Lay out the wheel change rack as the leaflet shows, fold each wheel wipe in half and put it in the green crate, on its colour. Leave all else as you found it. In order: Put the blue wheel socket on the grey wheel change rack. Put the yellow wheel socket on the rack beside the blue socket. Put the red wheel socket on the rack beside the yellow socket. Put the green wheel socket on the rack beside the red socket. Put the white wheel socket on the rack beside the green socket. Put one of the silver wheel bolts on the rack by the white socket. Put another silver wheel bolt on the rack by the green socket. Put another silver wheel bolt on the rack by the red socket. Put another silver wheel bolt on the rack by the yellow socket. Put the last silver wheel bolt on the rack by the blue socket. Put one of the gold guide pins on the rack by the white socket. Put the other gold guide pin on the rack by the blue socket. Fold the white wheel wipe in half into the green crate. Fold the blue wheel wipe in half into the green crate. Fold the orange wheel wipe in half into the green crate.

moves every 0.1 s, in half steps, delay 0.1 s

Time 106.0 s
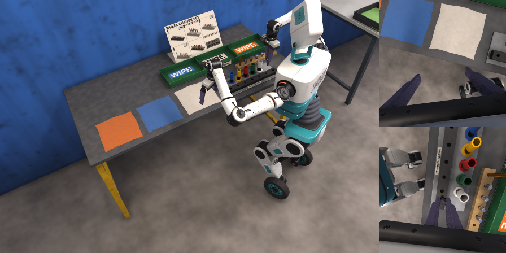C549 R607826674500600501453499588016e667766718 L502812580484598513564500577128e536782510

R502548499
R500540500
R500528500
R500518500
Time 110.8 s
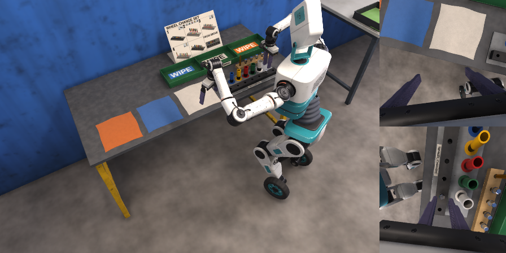C549 R606834674500600500453500588033e666770720 L502812580484598513564500577128e536782510

R503468559
R502486575
R500498580e535512507
R501502582e531510504
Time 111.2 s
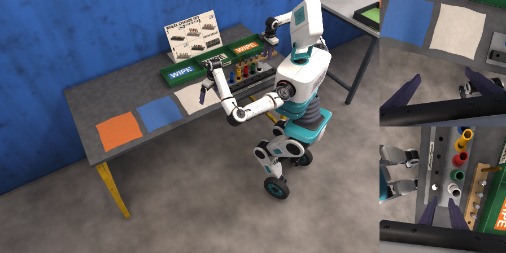C549 R606826686500600500453500588033e672770720 L502812580484598513564500577128e536782510

R500500580
R500502580
R500502580
R502502580
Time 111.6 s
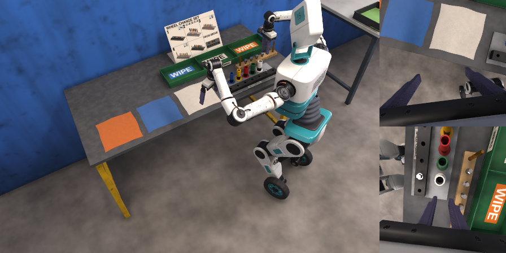C549 R606826704500600500453500588033e678773721 L502812580484598513564500577128e536782510

R504504579
R503514572
R502526562
R502538539500498500500
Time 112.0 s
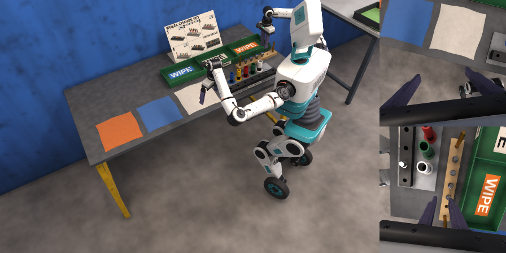C549 R607828721500600500453500588033e680776722 L502812580484598513564500577128e536782510

R500546518
R499544507
R501538502
R500530500
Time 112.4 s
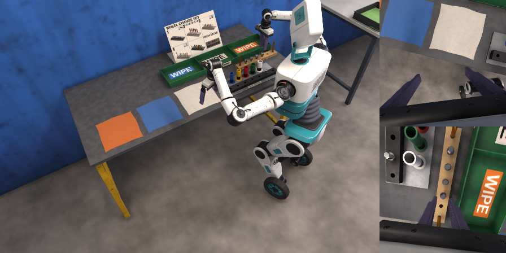C549 R607837727501600500452501588033e681780723 L502812580484598513564500577128e536782510

R500522500e502500499
hold
hold
hold
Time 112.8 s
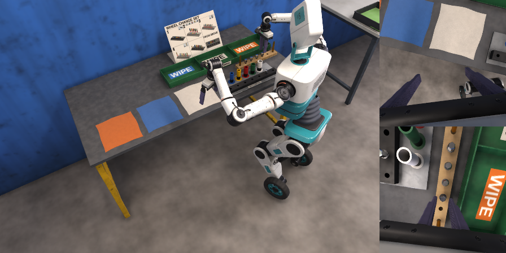C549 R607842727500600500452500588033e682781723 L502812580484598513564500577128e536782510

R500500500
R500502500
R498508501
R499516503
R501520502
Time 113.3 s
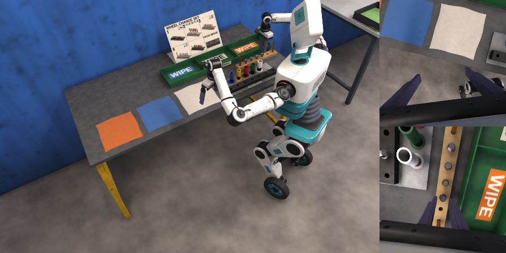C549 R607842727500600500452500588033e682781723 L502812580484598513564500577128e536782510

R502522499
R500520500
R498516501
R498510501
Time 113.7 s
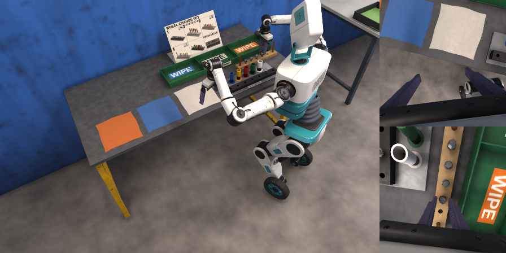C549 R607847727500600500452500588033e682783723 L502812580484598513564500577128e536782510

R500506500
hold
hold
hold
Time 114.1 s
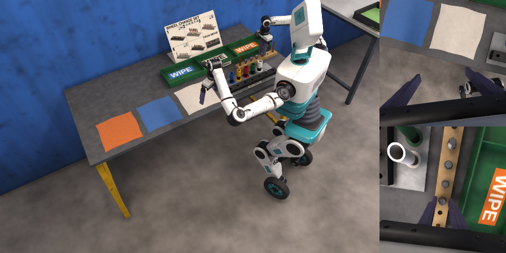C549 R607849727500600500452500588033e682783723 L502812580484598513564500577128e536782510

R500500500500500500467
hold
hold
hold
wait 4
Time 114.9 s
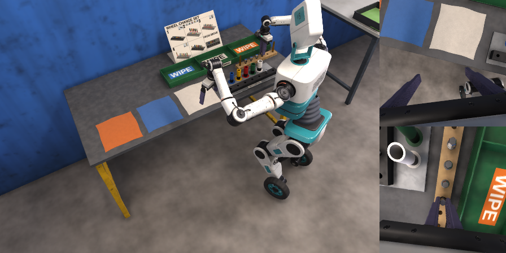C549 R607849727500600500452500588016e682783723 L502812580484598513564500577128e536782510

R500492500
R500482500
R502472499
R501462497
R501444497
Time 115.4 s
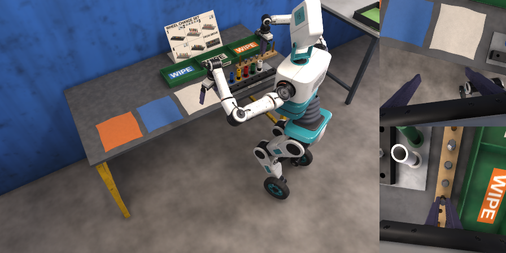C549 R607845727500600500452500588016e682782723 L502812580484598513564500577128e536782510

R499428498
R500418496
R498418487
R492436462e483466493
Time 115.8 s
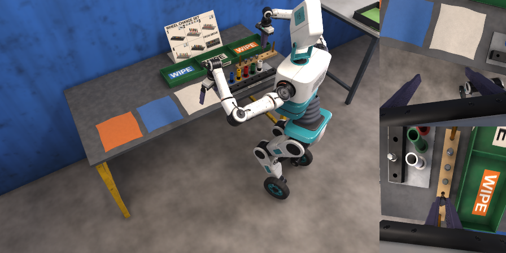C549 R607830726500600500452500588016e681778722 L502812580484598513564500577128e536782510

R484460438
R480484425
R479498419500502500500
R478500417
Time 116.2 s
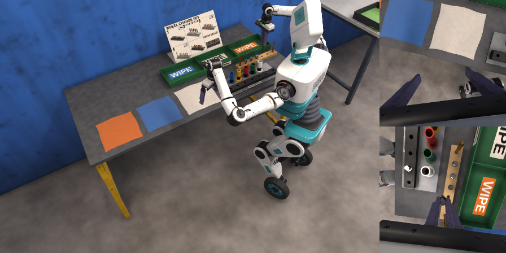C549 R604820714500600500452500588016e677772721 L502812580484598513564500577128e536782510

R475498416
R477500415
R478500417e458478488
R480498416e457474486
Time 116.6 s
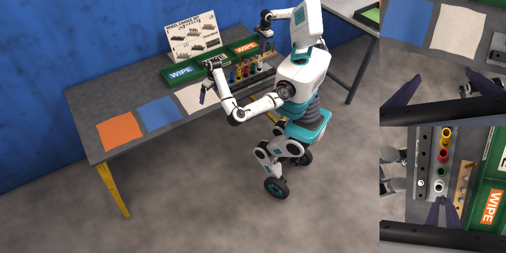C549 R599820696500600501453499588016e668769720 L502812580484598513564500577128e536782510

R480498416e453478483
R480502416e452482482
R483508421e452484482
R488524437e461494486
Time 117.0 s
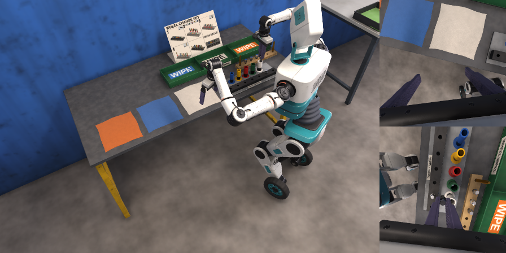C549 R595821677500600501453500588016e658764716 L502812580484598513564500577128e536782510

R493540454
R496550475
R498552492
R500550500
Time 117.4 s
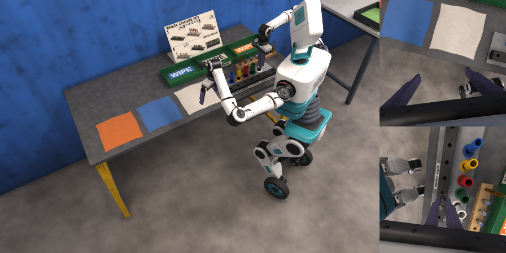C549 R593828666500600500453500588016e651764714 L502812580484598513564500577128e536782510

R499542503
R498530501
R500518500
R500508500
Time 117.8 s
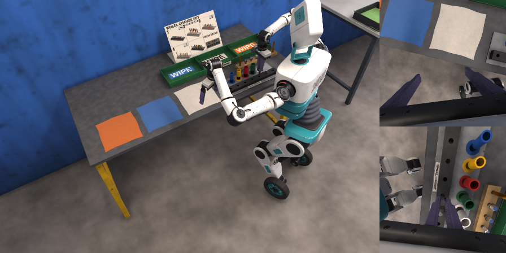C549 R593838666500600500453500588016e650769715 L502812580484598513564500577128e536782510

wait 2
R500500500
hold
R501504502
R504508503
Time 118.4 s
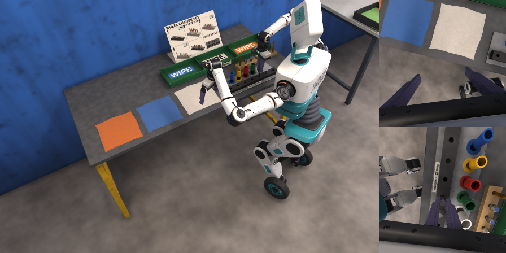C549 R593839666500600500453500588016e650769715 L502812580484598513564500577128e536782510

R504510503
R501510502
R498508501
R499506498
